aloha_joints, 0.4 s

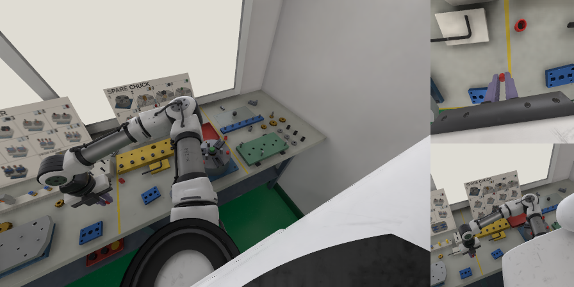R joints 22 98 -99 117 93 -79 85, 598 253 898, 0 0 -100, 14 -99 0, 12. Torso joints 663. Base. Head -26 49. Camera 240 -34 1452, 60 -29 -75, -44 -90 0
[0.386, 1.714, -1.721, 2.034, 1.632, -1.371, 1.490, 0.11, 0.663, 0.000, 0.000, 0.000, -0.450, 0.849]

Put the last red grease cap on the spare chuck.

[0.493, 1.805, -1.584, 2.065, 1.770, -1.450, 1.433, 0.00, 0.660, 0.000, 0.000, 0.000, -0.450, 0.849]
